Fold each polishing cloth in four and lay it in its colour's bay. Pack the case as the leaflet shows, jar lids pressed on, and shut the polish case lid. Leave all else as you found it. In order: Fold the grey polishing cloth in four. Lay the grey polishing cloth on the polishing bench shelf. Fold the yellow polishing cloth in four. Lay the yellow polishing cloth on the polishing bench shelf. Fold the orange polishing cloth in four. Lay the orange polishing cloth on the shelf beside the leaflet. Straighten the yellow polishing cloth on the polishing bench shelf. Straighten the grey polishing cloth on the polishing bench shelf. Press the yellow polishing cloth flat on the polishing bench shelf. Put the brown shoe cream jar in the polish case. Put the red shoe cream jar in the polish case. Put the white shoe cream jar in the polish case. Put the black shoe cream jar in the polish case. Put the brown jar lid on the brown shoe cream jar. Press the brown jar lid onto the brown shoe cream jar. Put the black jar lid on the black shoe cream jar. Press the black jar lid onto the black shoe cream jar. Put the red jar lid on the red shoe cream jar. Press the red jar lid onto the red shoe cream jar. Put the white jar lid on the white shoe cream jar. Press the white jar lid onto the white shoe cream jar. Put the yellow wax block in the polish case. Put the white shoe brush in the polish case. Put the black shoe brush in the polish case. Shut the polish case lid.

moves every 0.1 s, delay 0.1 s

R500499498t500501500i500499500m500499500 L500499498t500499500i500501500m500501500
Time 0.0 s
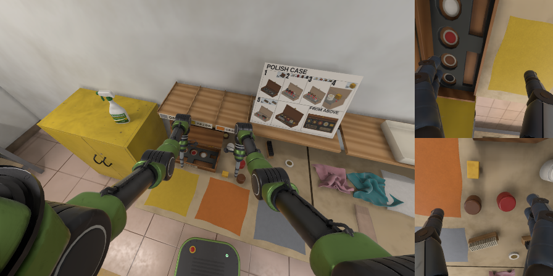C553 R541713368500600500514500599126t500425646i512574647m488574647e550628303 L465713383500600500485500401126t500575645i512426647m488426647e455627320

R500500498502501500500t500509500i500491500m500491500 L500500499502499500500t500491500i500509500m500509500
R500502499505503500500t500512500i500488500m500488500 L501501499505497499500t500488500i500512500m500512500
R500504499509506499500t500511500i500489500m500489500 L502503498509494498500t500489500i500511500m500511500
R501505498512509499500t500510499i500490499m500490499 L503505497512491497500t500489500i500511500m500511500
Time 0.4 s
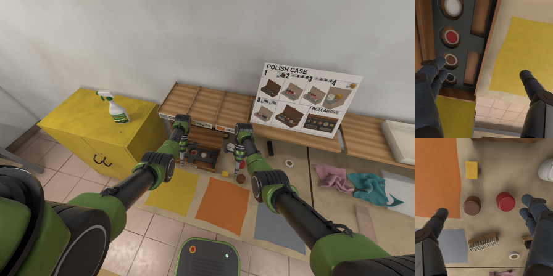C553 R541713368500600503516497599112t500435646i512564647m488564647e550629302 L465713383501600503487503401113t500566646i512436647m488436647e455628318

R501505495513511499500t500511500i500489500m500489500 L504506493513489497500t500489500i500511500m500511500
R502505491512513500500t500511500i500489500m500489500 L507506489512487497500t500489500i500511500m500511500
R502505486510515501500t500512500i500488500m500488500 L511506483509486497500t500489500i500511500m500511500
R503505481507516502500t500511500i500489500m500489500 L515506477506484496500t500489500i500511500m500511500
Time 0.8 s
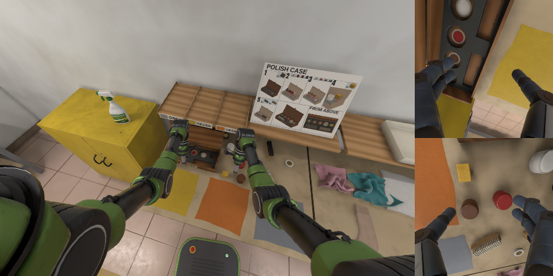C553 R542715367503599516528484595087t500447646i512552647m488552647e551637292 L466716382502599516500516401088t500553646i512448647m488448647e453637308

R502506476505517503500t500511500i500489500m500489500 L518505471504483496500t500489500i500511500m500511500
R502506473503518503500t500511500i500488500m500488500 L520505466502482496500t500489500i500512500m500512500
R502505471501519504500t500504500i500497500m500497500 L521504463500481496500t500499500i500501500m500501500
R502504469501519504500t500516497i500488498m500488498 L522503461499481496500t500490498i500508499m500508499
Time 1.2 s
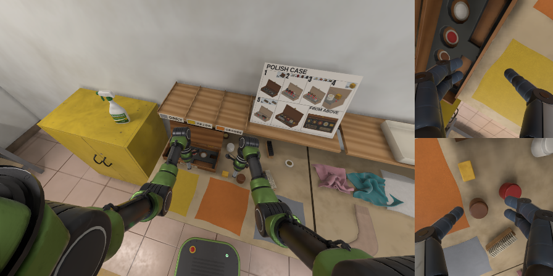C553 R542717360504598521546480586061t500460646i512538647m488538647e553644279 L472717373503598521519520404062t500541646i512461647m488461647e452644296

R502504469501519504500t500503500i500498500m500498500 L523503461499481495500t500496500i500504500m500504500
R501505469501519504500t500514497i500488498m500488498 L523503461500481495500t500490498i500508499m500508499
R501505470501520504500t500497501i500501501m500501501 L522504462500481495500t500478495i500518497m500518497
R501505470500520505500 L521504462499480495500t500501500i500501500m500501500
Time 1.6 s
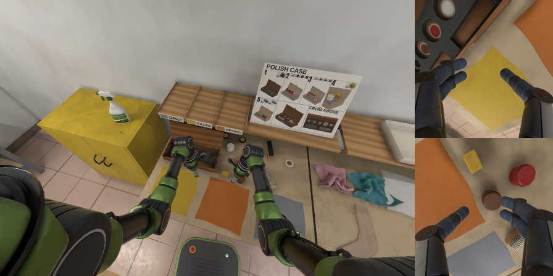C553 R543719351504598521565482574044t500470644i512531646m488531646e554649268 L479719361503598521540518410050t500533645i512466646m488466646e452649283

R501504472500517504500 L519504466499482496500
R501503477500514503500 L515503472499486497500t500512503
R501502484501509502500 L510502481500491498500i500495501m500495501
Rt500499500 L505501489500495498500i500498500m500498500
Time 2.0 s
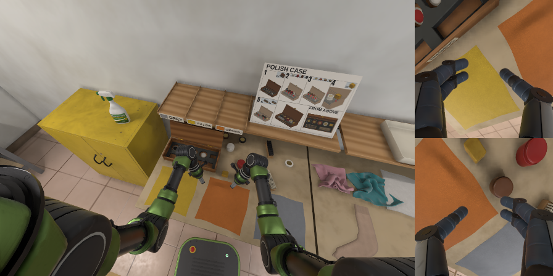C553 R543720343504598521578484561051t500465645i512534647m488534647e555652257 L485720352502598521557516420050t500535645i512467646m488467646e450652272

hold
hold
hold
hold
